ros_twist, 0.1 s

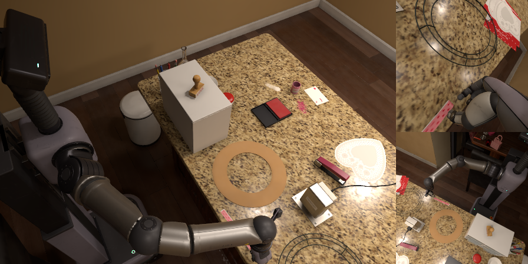R 446 -537 39, -1 49 -87, 1 -87 -49, 14, tips 13 21 104, 13 58 105, 5 36 62, -8 34 55. Camera 166 -666 1026, 29 50 -82, 87 -49 0

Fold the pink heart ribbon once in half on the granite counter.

twist: {linear: {x: 0.001, y: -0.016, z: 0.020}, angular: {x: -0.15, y: 0.02, z: -0.01}}
gripper: {position: 0.014}
thumb: {thumb_x: 0.000, thumb_y: 0.000, thumb_z: 0.000}
index: {index_x: 0.000, index_y: 0.000, index_z: 0.000}
middle: {middle_x: 0.000, middle_y: 0.000, middle_z: 0.000}
ring: {ring_x: 0.000, ring_y: 0.000, ring_z: 0.000}
